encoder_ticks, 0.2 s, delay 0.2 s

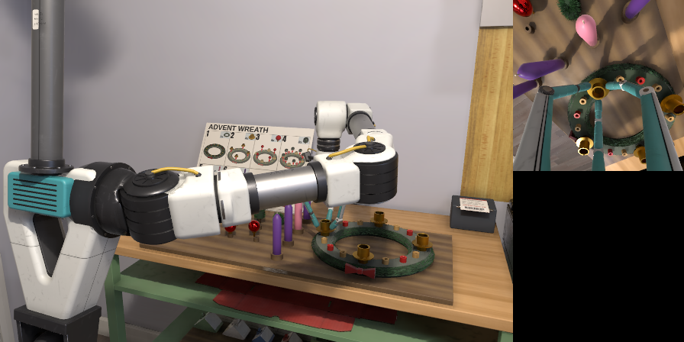R joints 112 62 -93 82 -86 99 -97, 590 -377 922, 0 0 -100, 47 -88 0, 34, tips 0 -24 199, 20 11 200, -21 12 199. Torso joints 230. Base. Camera -540 -656 1371, 89 38 -25, 39 -92 -1
3317,2754,989,2987,1074,3173,941,34,0,-24,199,20,11,200,-21,12,199,230,0,0,2048

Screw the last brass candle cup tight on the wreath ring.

3312,2755,993,2987,1072,3172,353,35,0,-23,200,20,11,200,-20,11,200,231,0,0,2048
